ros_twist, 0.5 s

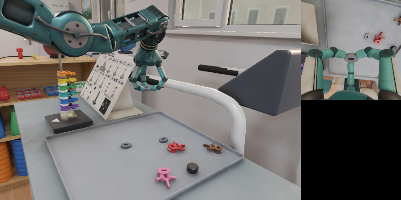R 674 148 1034, 0 -1 -100, -34 -94 1, 28, tips 0 -22 136, 20 11 136, -19 11 136. Base. Camera 272 -439 1231, 55 77 -31, 82 -57 4

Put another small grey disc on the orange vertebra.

twist: {linear: {x: 0.000, y: 0.000, z: 0.091}, angular: {x: 0.00, y: 0.00, z: 0.00}}
gripper: {position: 0.025}
thumb: {thumb_x: 0.000, thumb_y: 0.000, thumb_z: 0.000}
index: {index_x: 0.000, index_y: 0.000, index_z: 0.000}
middle: {middle_x: 0.000, middle_y: 0.000, middle_z: 0.000}
cmd_vel: {linear: {x: 0.000, y: 0.000}, angular: {z: 0.000}}
